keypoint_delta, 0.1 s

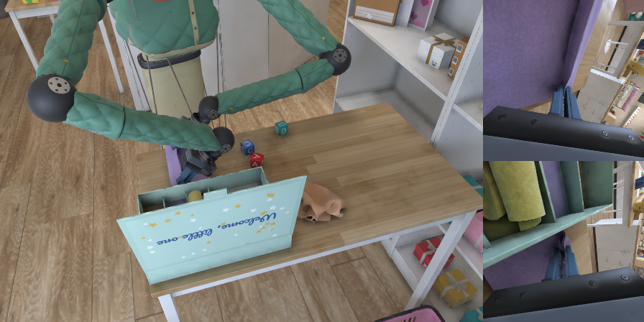R -246 930 900, -70 69 -19, -66 -73 -19, 7. L -290 934 1083, -70 69 -20, -66 -72 -19, 4. Base. Camera 962, -3 68 73, 100 4 0

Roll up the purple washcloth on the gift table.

R494505498495495499501501501 L497504500501501500495495498
